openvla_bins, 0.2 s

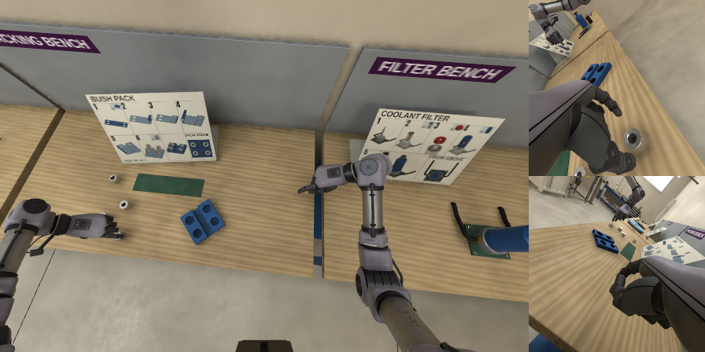R 189 49 742, -18 36 92, -98 -6 -16, 0, tips 33 78 94, 26 110 121, 5 40 64, -11 37 58, -27 36 54. L -560 212 738, 1 36 93, -100 0 1, 38, tips 15 -10 125, 24 -83 126, 5 -43 74, -11 -40 66, -27 -38 60. Base. Head 0 69. Camera 831, 0 -36 -93

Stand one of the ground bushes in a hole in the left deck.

128 128 128 128 128 128 0 128 128 128 128 128 128 128 128 128 128 128 128 128 128 128 127 132 136 128 127 128 90 128 125 128 127 132 128 128 128 128 128 128 128 128 128 128 128 128 128 128 128
